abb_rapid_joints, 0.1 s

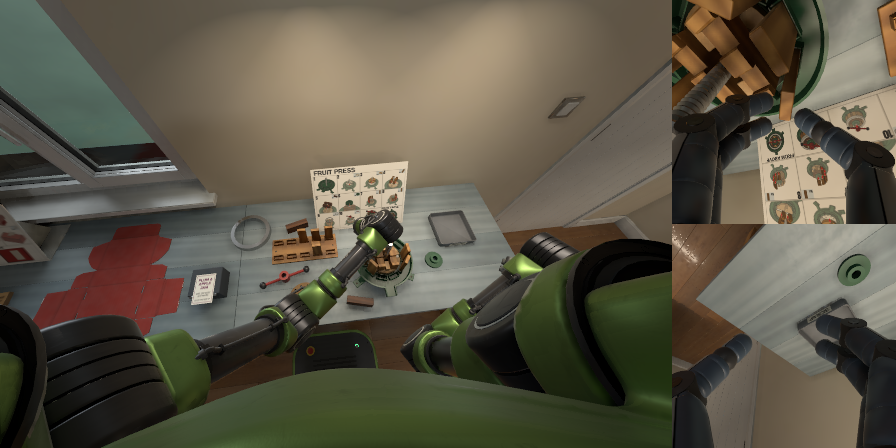R joints 58 -4 132 -29 -93 -119, 266 -580 295, 27 -18 -95, 54 84 0, 53, tips 0 -36 146, 12 34 147, -12 34 147. L joints -51 20 84 -37 -99 -76, 476 -174 190, 16 -24 -96, 58 81 -11, 17, tips 0 17 145, 12 -17 147, -12 -17 147. Torso joints 740. Base. Head -6 59. Camera 100 -10 950, 51 -5 -86, -10 -99 0
T_ROB_R: MoveAbsJ [58.0,-4.1,132.2,-28.5,-92.9,-119.1], vmax, fine, tool0;
T_ROB_R: g_MoveTo 52.7;
T_ROB_R: Set_thumb [0.0,-35.7,145.6];
T_ROB_R: Set_index [11.5,34.1,146.7];
T_ROB_R: Set_middle [-11.5,34.0,146.8];
T_ROB_L: MoveAbsJ [-51.3,20.5,83.9,-37.1,-98.6,-75.7], vmax, fine, tool0;
T_ROB_L: g_MoveTo 17.3;
T_ROB_L: Set_thumb [0.0,17.4,144.7];
T_ROB_L: Set_index [11.5,-17.2,146.9];
T_ROB_L: Set_middle [-11.5,-16.9,146.6];
Set_torso [739.9];
Set_base [0.0,0.0,0.0];
Set_head [-5.8,58.9];

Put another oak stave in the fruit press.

T_ROB_R: MoveAbsJ [45.5,-9.8,135.3,-32.1,-91.5,-108.6], vmax, fine, tool0;
T_ROB_R: g_MoveTo 53.0;
T_ROB_R: Set_thumb [0.0,-35.8,145.6];
T_ROB_R: Set_index [11.5,34.3,146.7];
T_ROB_R: Set_middle [-11.5,33.9,146.8];
T_ROB_L: MoveAbsJ [-49.2,18.2,95.2,-38.7,-105.9,-81.8], vmax, fine, tool0;
T_ROB_L: g_MoveTo 19.0;
T_ROB_L: Set_thumb [0.0,18.0,145.5];
T_ROB_L: Set_index [11.5,-17.7,146.9];
T_ROB_L: Set_middle [-11.5,-17.1,146.5];
Set_base [-0.1,0.1,0.0];
